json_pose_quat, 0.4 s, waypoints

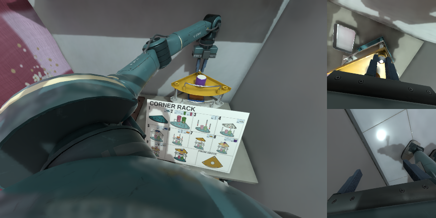R 32 -377 443, 1 -3 -100, -53 85 -3, 110. L 609 402 1094, 0 0 -100, 77 -64 0, 20. Base. Head 52 46. Camera 79 63 1389, 43 55 -72, 78 -62 0
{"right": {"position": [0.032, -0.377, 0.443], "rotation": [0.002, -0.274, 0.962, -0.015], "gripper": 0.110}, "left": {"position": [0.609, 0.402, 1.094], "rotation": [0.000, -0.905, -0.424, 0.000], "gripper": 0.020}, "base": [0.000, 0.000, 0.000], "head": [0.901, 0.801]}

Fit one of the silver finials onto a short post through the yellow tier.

{"left": {"position": [0.608, 0.401, 1.089], "rotation": [0.002, -0.905, -0.425, 0.000], "gripper": 0.000}, "base": [-0.001, 0.000, 0.000]}
